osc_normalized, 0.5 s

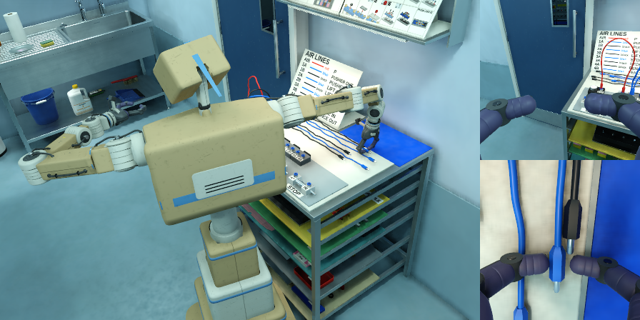R 228 -725 11, 14 4 -99, 27 -96 0, 17, tips 0 -17 130, 0 16 131. L 477 196 372, 64 -76 -9, -76 -65 -1, 40, tips 0 29 130, 0 -28 131. Base. Camera -1152 179 1157, 79 -18 -58, -30 -95 -10

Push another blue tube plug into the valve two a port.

[-0.001, 0.002, 0.002, 0.000, 0.000, 0.000, 1.00, 0.000, 0.017, -0.017, 0.000, -0.040, -0.024, -0.001, 0.002, 0.000, 0.000, 0.000, 0.000, 0.36, 0.000, 0.000, 0.000, 0.000, 0.000, 0.000, 0.000, 0.000, 0.000]
